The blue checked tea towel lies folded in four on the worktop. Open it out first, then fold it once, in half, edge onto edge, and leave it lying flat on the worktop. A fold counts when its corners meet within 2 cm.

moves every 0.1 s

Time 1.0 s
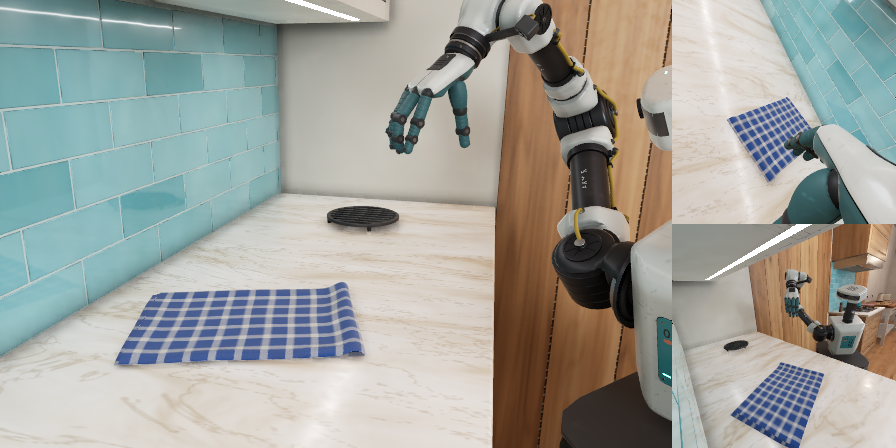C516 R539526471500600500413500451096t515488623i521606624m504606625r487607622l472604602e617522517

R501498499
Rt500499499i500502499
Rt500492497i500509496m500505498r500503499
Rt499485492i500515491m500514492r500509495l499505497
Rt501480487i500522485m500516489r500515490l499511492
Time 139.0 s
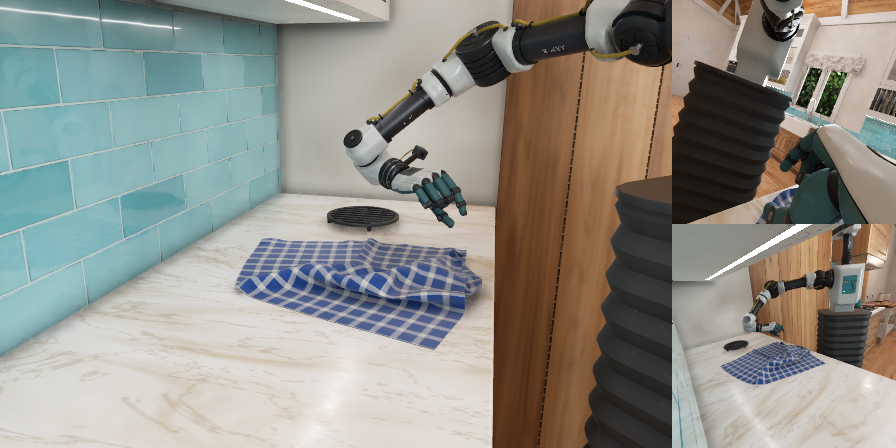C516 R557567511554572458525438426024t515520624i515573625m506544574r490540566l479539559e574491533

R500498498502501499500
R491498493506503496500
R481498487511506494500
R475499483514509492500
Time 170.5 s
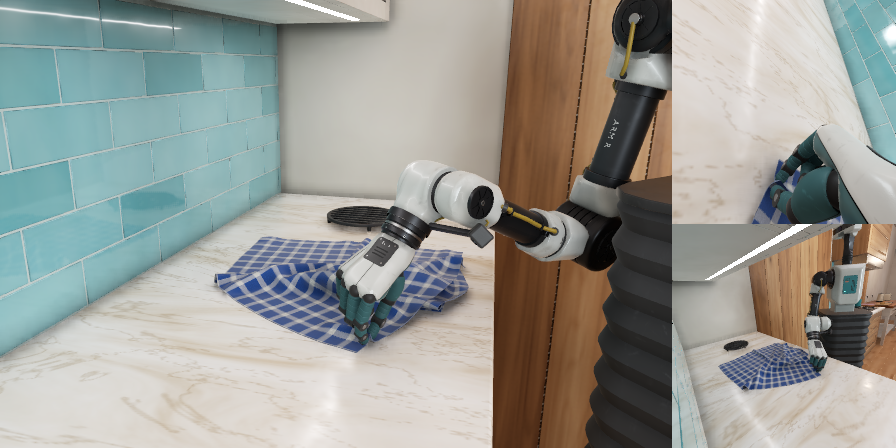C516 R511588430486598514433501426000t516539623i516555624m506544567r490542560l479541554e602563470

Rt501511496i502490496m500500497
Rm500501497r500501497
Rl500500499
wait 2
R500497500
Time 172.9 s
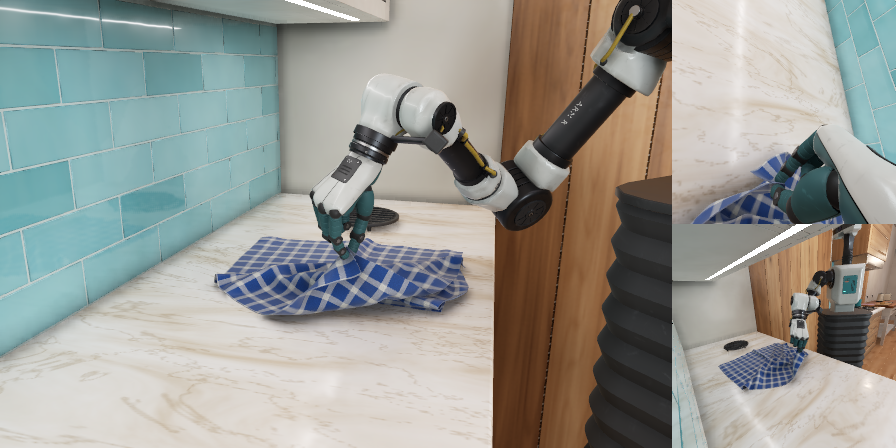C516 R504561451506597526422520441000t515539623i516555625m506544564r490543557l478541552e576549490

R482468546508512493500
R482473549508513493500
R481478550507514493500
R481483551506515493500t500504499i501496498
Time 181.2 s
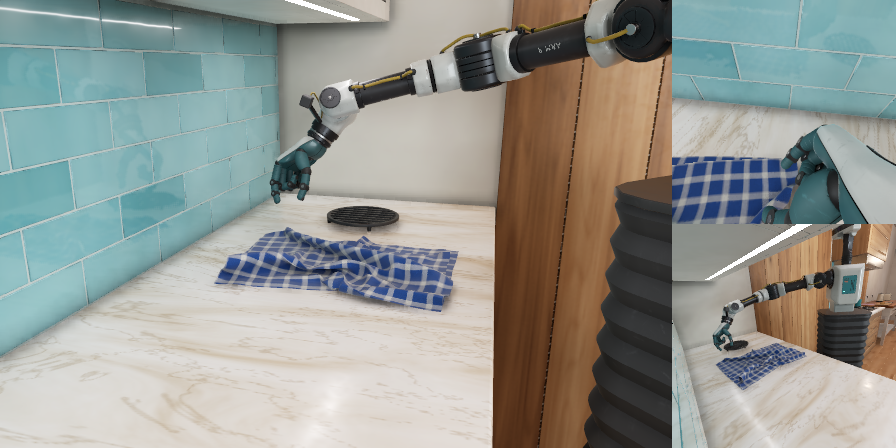C516 R475566548495586449415523547029t515516624i515577626m506543574r490540566l479539560e571496531

R503497473504505485500
R504497472506507486500
R504496470507508487500
R504496469508510489500
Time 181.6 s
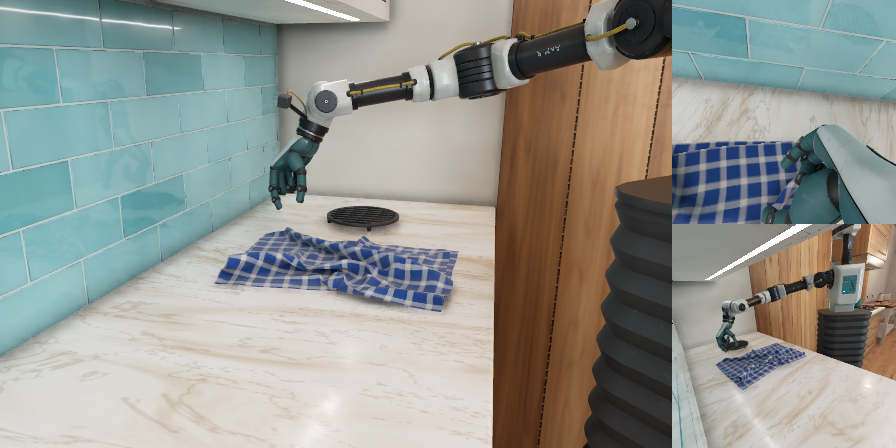C516 R475566537509589455425536556029t515516624i515577626m506543574r490540566l479539560e570500529

R504496468510512491500
R505497468511514493500
R505497466511515496500
R505497466511516499500
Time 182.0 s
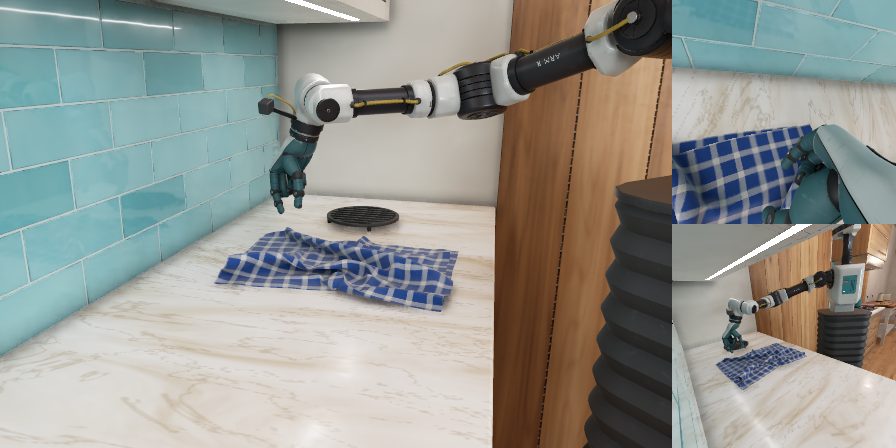C516 R476565525510593466441533574029t515516624i515577626m506543574r490540566l479539560e569510525

R505497467511517502500
R505498468510517504500
R505498469509517506500
R505498470507516508500
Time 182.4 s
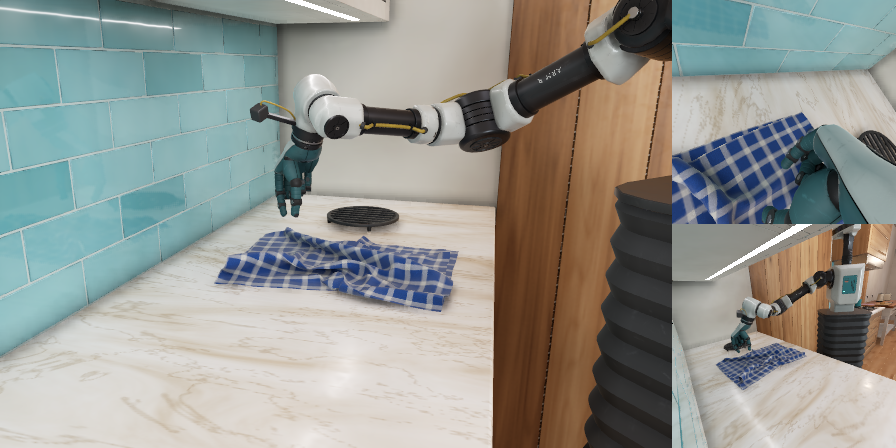C516 R477565513498598478460519589029t515516624i515577626m506543574r490540566l479539560e569524516

R505498471506516510500
R506499472506515511500
R505499472505515512500
R505500474504515512500
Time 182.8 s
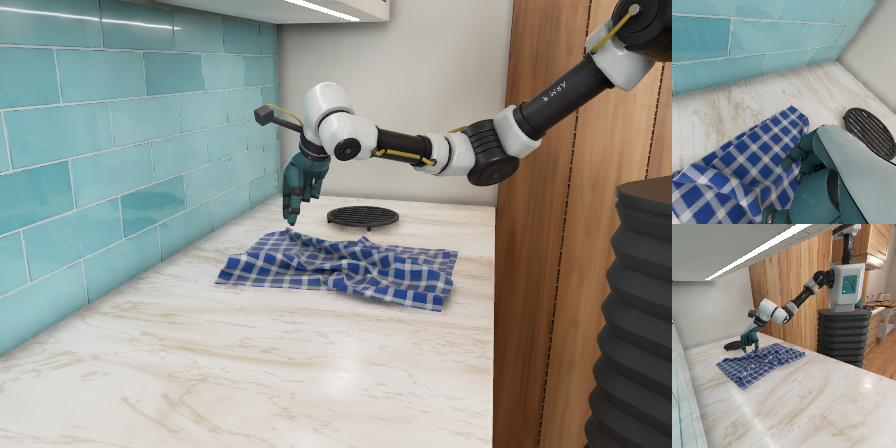C516 R479564502479597488478507597029t515516624i515577626m506543574r490540566l479539560e570537504

R505500474503514513500
R505500474503514514500
R505499476503513513500
R503499484502509508500
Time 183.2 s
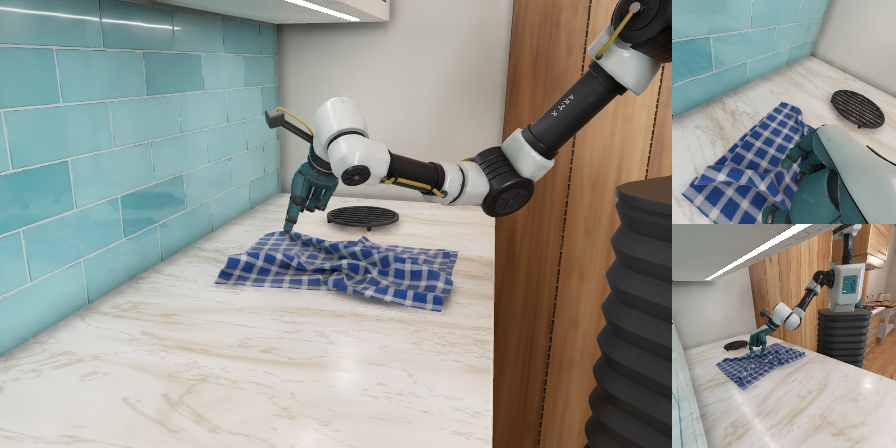C516 R479564492461592498497501600029t515516624i515577626m506543574r490540566l479539560e572547490

hold
hold
hold
hold
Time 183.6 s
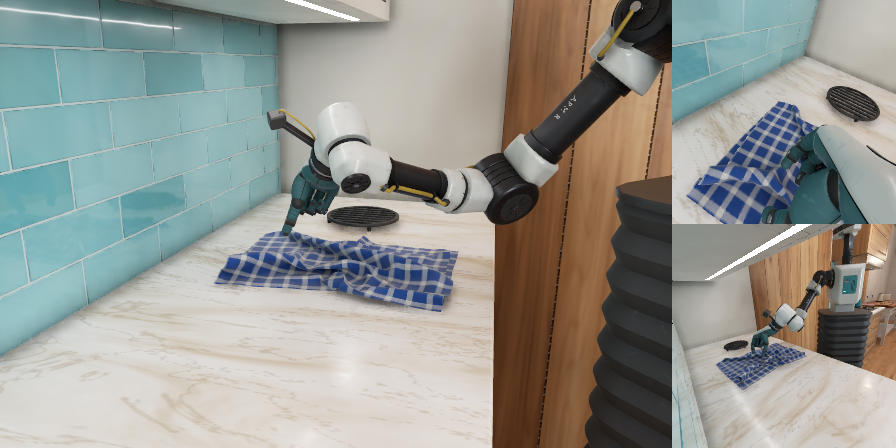C516 R479564490458591500501500600029t515516624i515577626m506543574r490540566l479539560e572548487

hold
hold
R500498500
R499499501
hold
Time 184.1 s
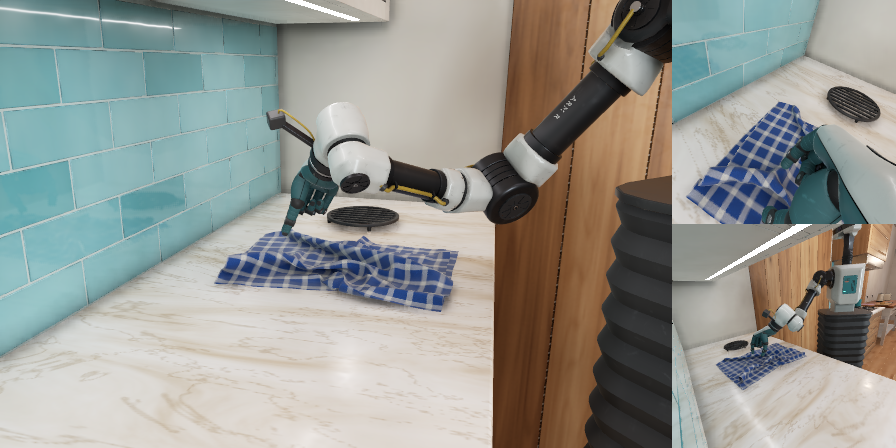C516 R479565491458591500500500600029t515516624i515577626m506543574r490540566l479539560e572548487

hold
hold
R505509496500503499500t500506500i500494500
R510520494500505498500
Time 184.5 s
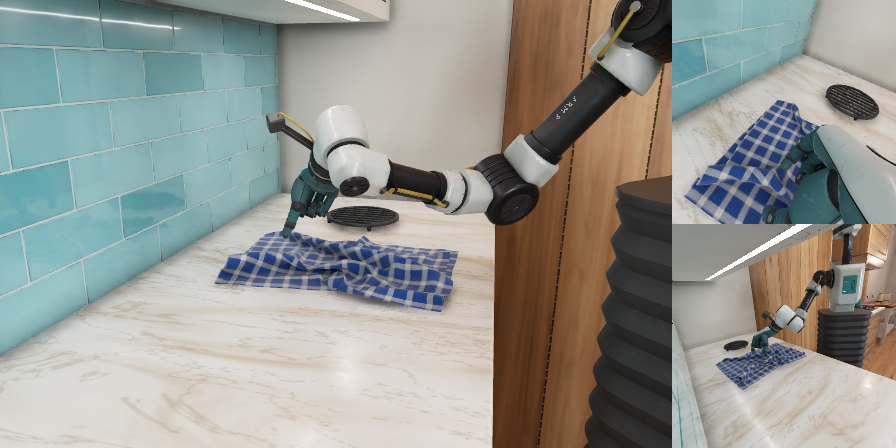C516 R479566491459591501502500600027t515517624i515576626m506543574r490540566l479539560e572548487

R511529493500507498500t500506500i500494500
R510530494500506498500t500504499i500495499r500500499
R507528495499505498500t500510498i501488497m500500498r500500497l500500498
R504523498499504498500t500500501i500499500m500500501r499500500l500501500
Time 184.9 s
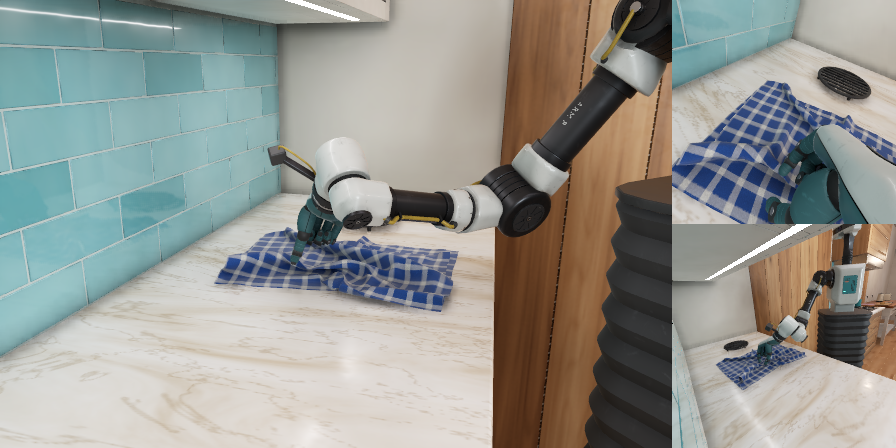C516 R483578489462592503510500600015t515526623i515567625m506543573r490540565l479539559e575552481

R501519499500503499500t500498501i500503501m500500501r500500501
R501515499t500493501i499508501l500500501
R501509500
R502504502t500495500i500505500
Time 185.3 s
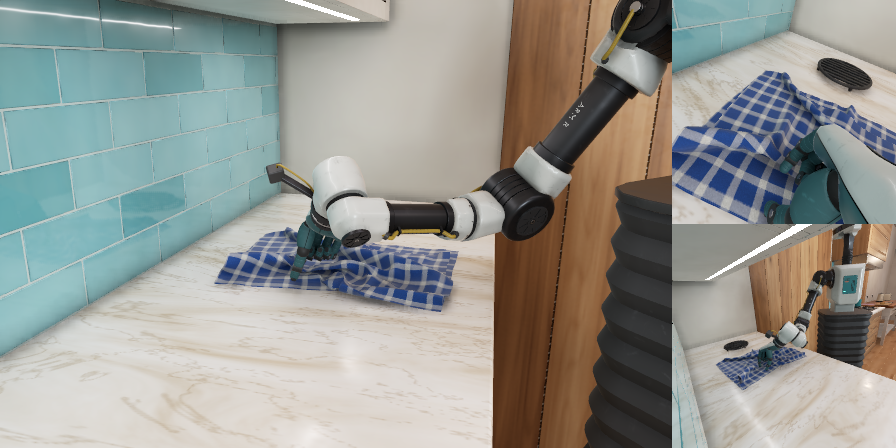C516 R483585489463593504513500599021t515521624i515572625m506543574r490540566l479539560e576553479

R501500503i500504500
R501500503t500496500i500505500
R501499502t500497500i500503500
R502500502
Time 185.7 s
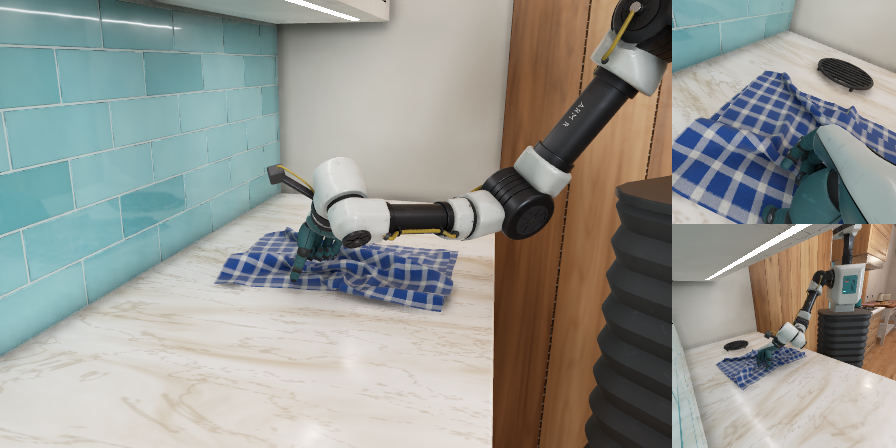C516 R483586490463593504512500599028t515517624i515577625m506543574r490540566l479539560e576552480

Ri500501500
hold
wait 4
R501500499
R501501499
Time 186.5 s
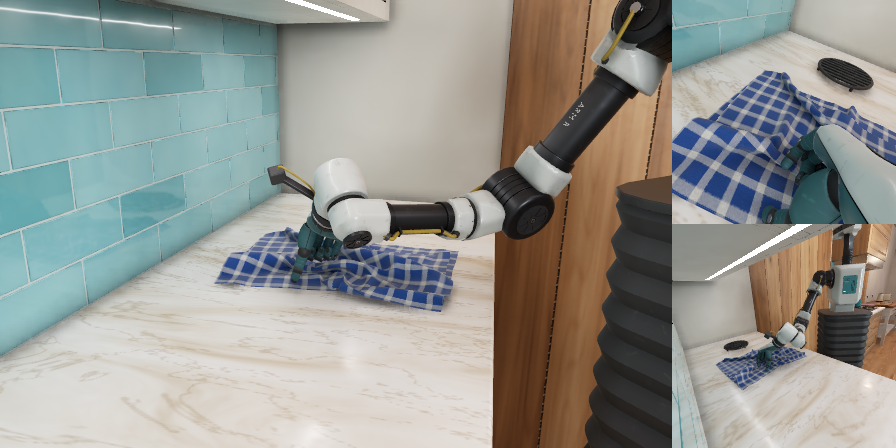C516 R484586490463593504512500599029t515517624i515577625m506543574r490540566l479539560e576553480

R501502499
hold
R500501500
hold
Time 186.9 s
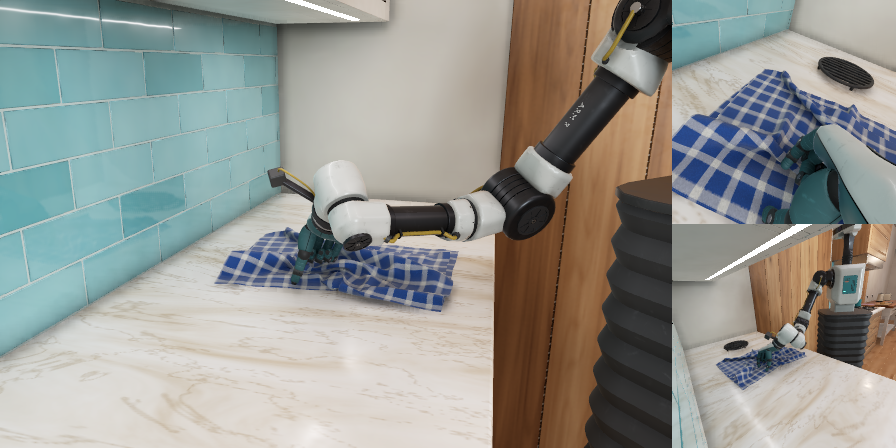C516 R484587490463593505513500599028t515517624i515577625m506543574r490540566l479539560e576553480

Ri499501501
R501499499500500500500i499502501
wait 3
Ri500502500
hold
hold
Rt500501500i500499500
R500500499499500500500t500502500
R500500498t500503500i500497500
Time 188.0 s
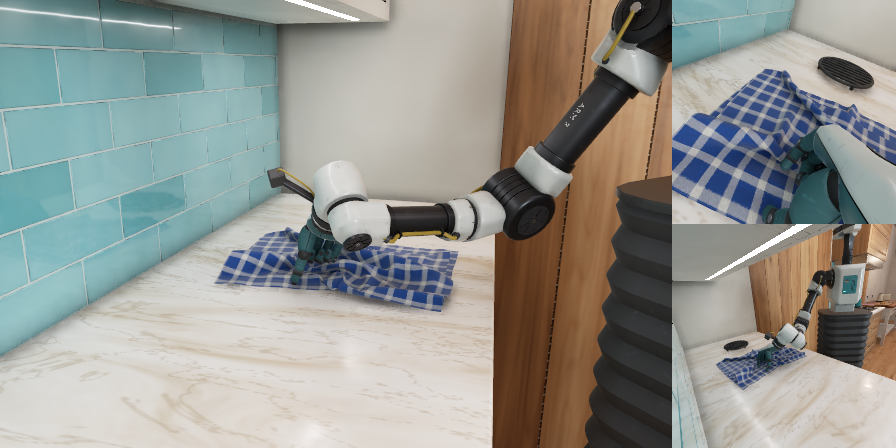C516 R483587490463593504513500599027t515518625i515576626m506543574r490540566l479539560e576553480

Rt501508499i501491499m500500499r500500499l500500499
R501499497t501517497i502482496m500500497r500500497l500500497
R501499496t502525493i503474492l501500497
R500498496t501519495i502482495m500500497r500500497
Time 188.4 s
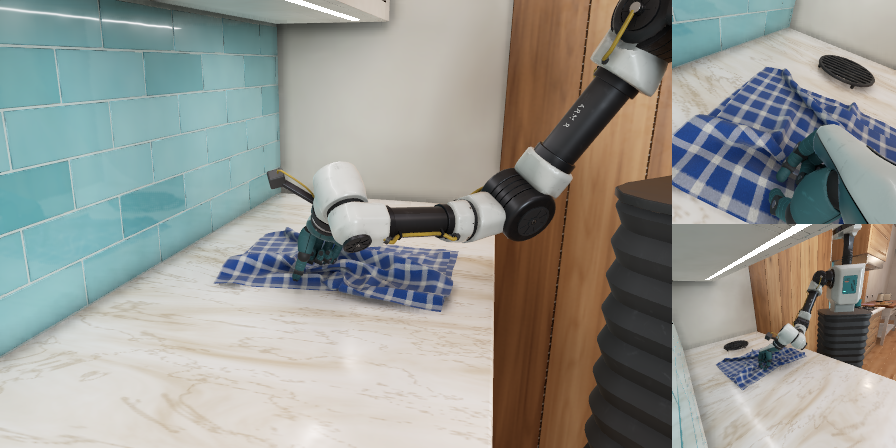C516 R483588489463593504513501599000t516538620i518554620m506543572r490540563l479539557e576553479

R500498497t499490503i498512504m500500502r500500502l500500502
Rt498483504i497519505r500500502l500500502
R501498498t499484504i498518504
Rt500494501i499507501r500500501l500500501
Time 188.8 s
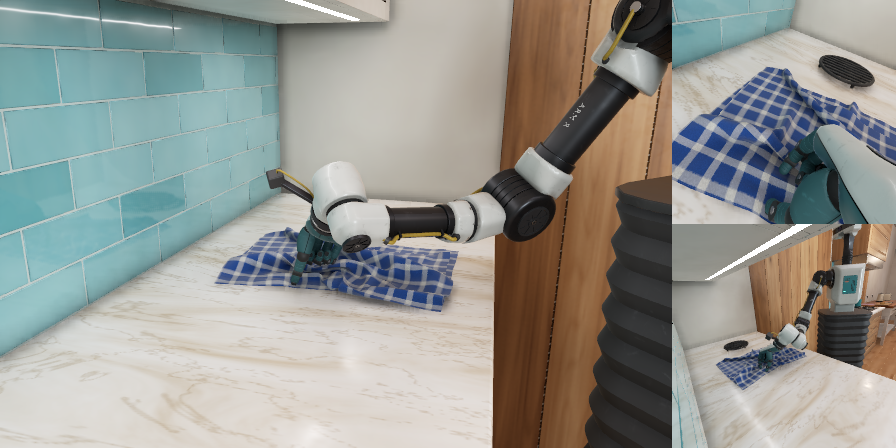C516 R483587488463593504513501599017t515524624i515569625m507543574r490540565l479539559e576553479

Rt500499500
Rt500501500
Rt500497500i499505500
R501499498i499506500
Rt500495500i499508500
